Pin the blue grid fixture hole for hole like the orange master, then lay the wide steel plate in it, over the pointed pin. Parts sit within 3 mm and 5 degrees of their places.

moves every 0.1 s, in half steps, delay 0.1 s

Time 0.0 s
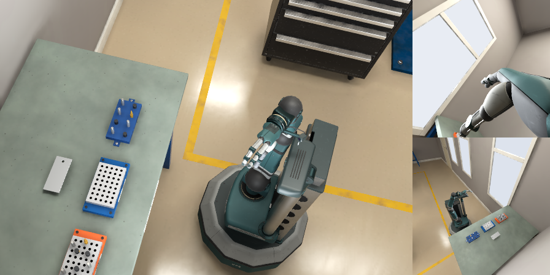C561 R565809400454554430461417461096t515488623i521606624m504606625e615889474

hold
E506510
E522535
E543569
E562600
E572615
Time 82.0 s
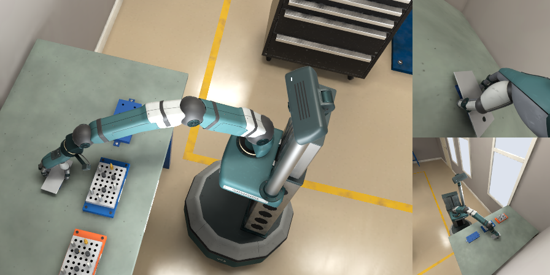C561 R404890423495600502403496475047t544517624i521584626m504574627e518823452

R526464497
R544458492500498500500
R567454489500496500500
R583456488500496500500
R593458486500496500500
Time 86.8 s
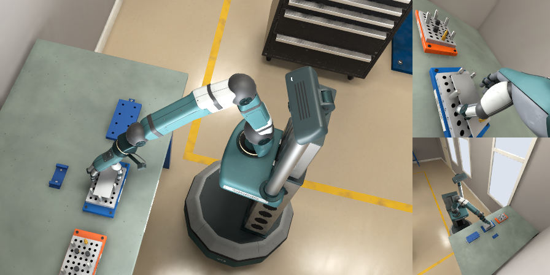C561 R449877417495600500406495466064t539508623i521593626m504580625e555794456

R524440509
R528454509
R524472509
R514488505
hold
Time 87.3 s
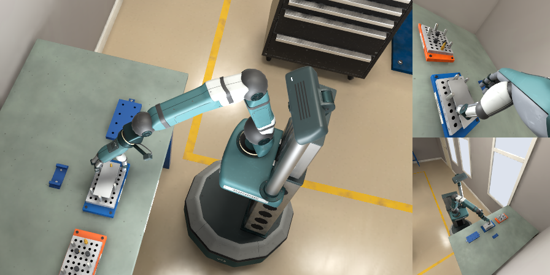C561 R454864419495600500406495466064t539508623i521593626m504580625e564791459

hold
hold
hold
hold
hold
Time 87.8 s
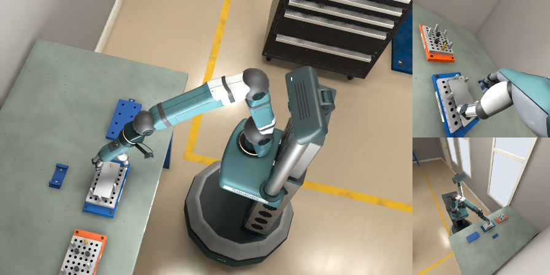C561 R454863419495600500406495466064t539508623i521593626m504580625e564790459

hold
hold
hold
hold
hold
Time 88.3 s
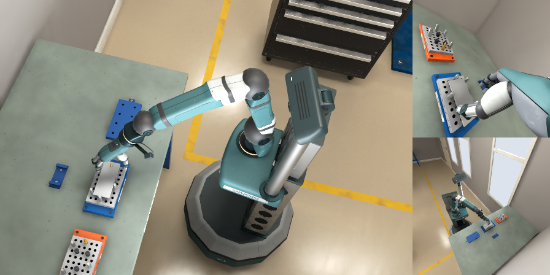C561 R454863419495600500406495466064t539508623i521593626m504580625e564790459

done
